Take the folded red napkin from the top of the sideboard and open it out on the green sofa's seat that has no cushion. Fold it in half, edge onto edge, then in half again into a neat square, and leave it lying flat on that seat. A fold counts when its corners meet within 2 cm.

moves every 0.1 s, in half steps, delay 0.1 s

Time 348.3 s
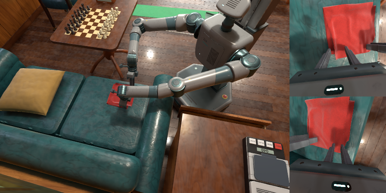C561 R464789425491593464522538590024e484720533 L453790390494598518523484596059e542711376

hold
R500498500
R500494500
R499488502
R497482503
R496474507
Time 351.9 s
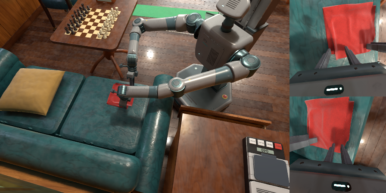C561 R464790426491593464522538590024e484720534 L453790390494598518523484596059e542711375

R505500512
R505500512
R505500512
R505500509
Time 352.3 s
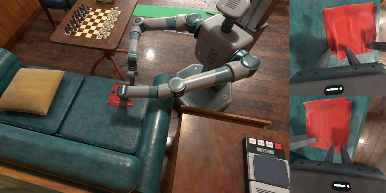C561 R464790427491593464522538590024e484720535 L453790390494598518523484596059e542711375

R504500508
hold
hold
hold
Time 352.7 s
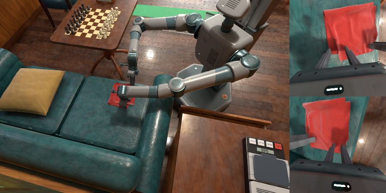C561 R464789428491593463522538590024e485720536 L453790390494598518523484596059e542711375

hold
R502498501
R502494501 L506500499
R500488503 L506498499
R501480506
R497468513 L504496501
R494460523 L504494501
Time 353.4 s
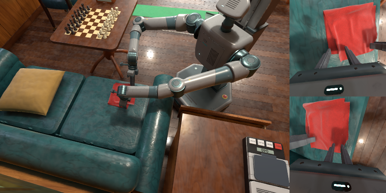C561 R464788429491593464522538590024e485719537 L453790390494598518524484596059e542711375

R488452537496498499500 L506488502
R481448552493496496500 L506480502500500500504
R470446568484494494500 L505470504
R458442582476492491500 L505464507500500500504
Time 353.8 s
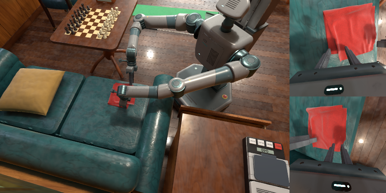C561 R462781435492592461522539589024e487715545 L454788391494598518523484596063e542710374

R453444591473492488500 L505460509
R453446588473492488500 L507460514500500500504e503474490
R466456570481494492500 L506464518
R478470549 L505472522500500500506
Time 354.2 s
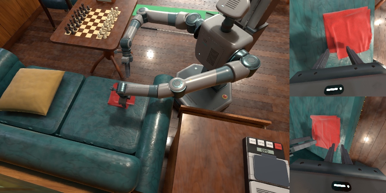C561 R455773449499586449521550584024e495711560 L454783392494598518523484596071e543706372

R491484526 L504484527499506502500
R497494510497500500500 L503496531495514503512
R499496504 L501504540488524505500
L501510550484534507511
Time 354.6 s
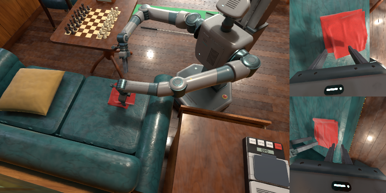C561 R453770453501584446520553582024e496710563 L454781397494599516529487595089e542704373

L500512557480538509500
L500516557480538509503
L500524547484530507500
L503534534
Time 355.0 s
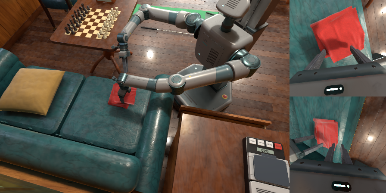C561 R452770454501584446520553582024e496710563 L453783406491599507548498588103e541705379

L503538521496510502500
L504538511
L503530505
L503522503
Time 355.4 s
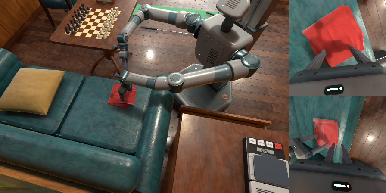C561 R452770454501584446520553582024e496710563 L453790408491599505552500586103e541708382

L504514501
L504508501
hold
hold
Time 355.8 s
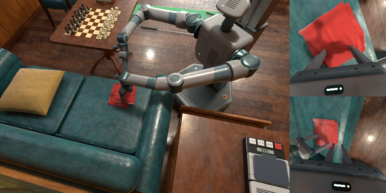C561 R453770454501584446520553582024e496710563 L453791409491599505552500586103e541710382

L503502505
L505502512
L508502522
L511502530e495498512
Re497494497 L512502533
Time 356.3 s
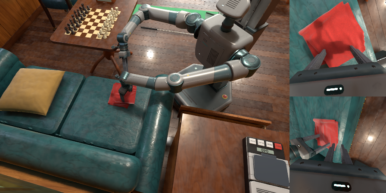C561 R452770454501584446520553582024e496710563 L454791410491599505552500586103e541709383

L512502536
L511502537
L511502537
L511502537
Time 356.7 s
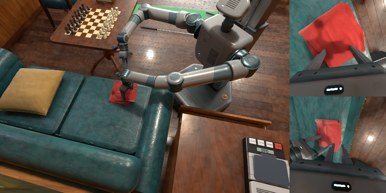C561 R452770454500584445520553582024e496709563 L455791416491599505552500586103e540708384

L512502536
L510502532
L508502525
L506504518
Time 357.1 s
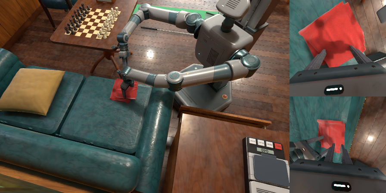C561 R452770454501584446520553582024e496709563 L456791421491599505552500586103e540708385

hold
hold
hold
hold
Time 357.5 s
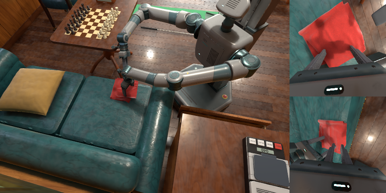C561 R452770454501584446520553582024e496709563 L457791422491599505552500586103e540708386

R509504505495502503500
R520510511486506507500
R535518521476510514500
R546522530466514519503
R553524533461516522500
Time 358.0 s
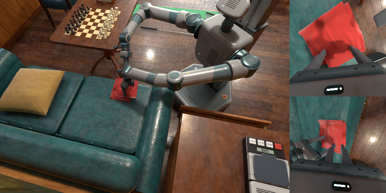C561 R455772455495579439521560577025e503709571 L457791422491599505552500586103e540708386

R556524536460516524500
R555528530457516524500
R552532525455514523500
R549538512454510519500
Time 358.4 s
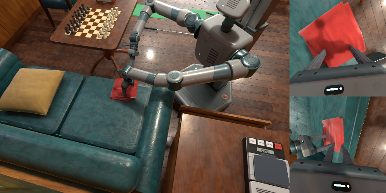C561 R463777461479563425518578560027e515706584 L457791422491599505552500586103e540708386

R544544500452508517503
R542548493452508517500
R540552489452508517500
R540552489452508517500
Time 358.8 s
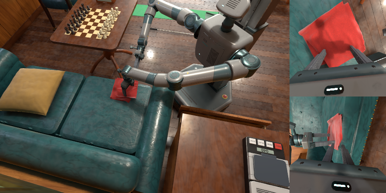C561 R471785461469536412511593535030e517711584 L457791422491599505552500586103e540708386

R536552488453506516500
R529556480456506516500e477598450
R520558472460506514500
R513552469470504511500
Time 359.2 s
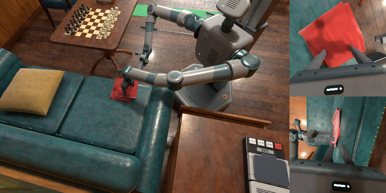C561 R475794459464511407504599511030e513725578 L457791422491599505552500586103e540708386

R506542474477504509500
R504526483
hold
hold
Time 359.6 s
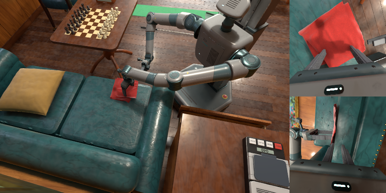C561 R476800455463500407500600500030e512735572 L457791422491599505552500586103e540708386

hold
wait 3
R498498499
hold
hold
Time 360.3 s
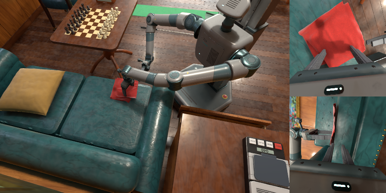C561 R476800455463500407500600500030e512735572 L457791422491599505552500586103e540708386

hold
hold
R504514501497500500500
R507530504496500502500
R512554505493500502500
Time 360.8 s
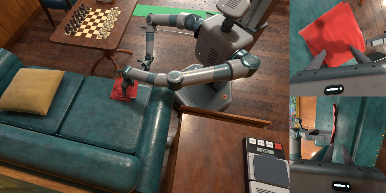C561 R476802455463499407500600499030e512737571 L457791422491599505552500586103e540708386

R515566504492500504500
R515568504492500504500
R513558503492500504500
R509536502
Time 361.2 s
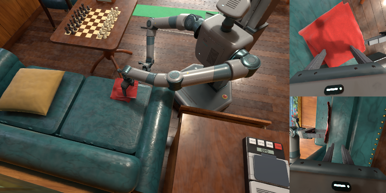C561 R478811456463495407498600495030e513746565 L457791422491599505552500586103e540708386

hold
R502506501
hold
hold
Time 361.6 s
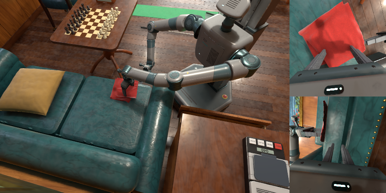C561 R479815456463493407497600493030e513748564 L457791422491599505552500586103e540708386

hold
R498482499
R498466499503500500500
R494440498506500499500
R493424499507500498497
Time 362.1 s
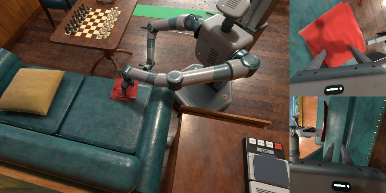C561 R478811456463494407498600495030e513745566 L457791422491599505552500586103e540708386

R491410498507500498500
R493408499507500498500
R494418498507498498500
R496434499
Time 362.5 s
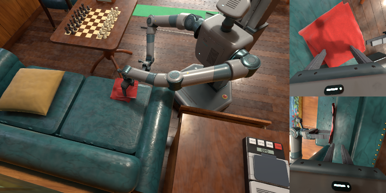C561 R477797456462498407499600499027e513734573 L457791422491599505552500586103e540708386

R498458499
hold
R500490500500500500500
hold
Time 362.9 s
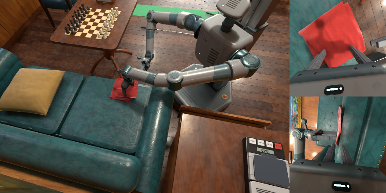C561 R476792456463500407500600500027e513730575 L457791422491599505552500586103e540708386

hold
hold
R500496497
R498496493500500500496 L505502504
R497494487 L505504507
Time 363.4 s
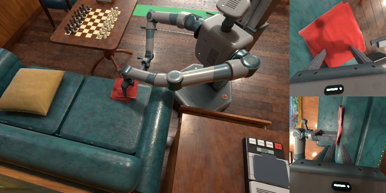C561 R476792455463500407500600500023e513730575 L457791422491599505552500586103e540708386

R496492483 L504504508
R495490481 L504504508499498502500
R494492479 L505504509
R492492478 L505506507
